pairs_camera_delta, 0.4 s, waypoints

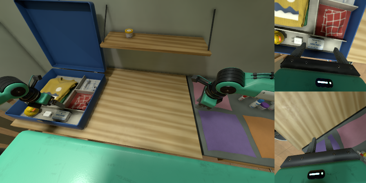R 322 63 533, 3 47 88, 51 -76 40, 30. L -475 78 577, 3 45 89, 99 11 -10, 100. Base. Head 9 52. Camera 648, 0 -62 -78

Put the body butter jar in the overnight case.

R: position x=+0 y=+0 z=+0 rotation rx=+0.0 ry=-0.1 rz=+0.1 | L: position x=+41 y=-43 z=-12 rotation rx=+0.8 ry=+0.0 rz=-0.1 | base forward=+0 left=+0 turn_left=+0.0 | head pan=-0.2 tilt=+0.0
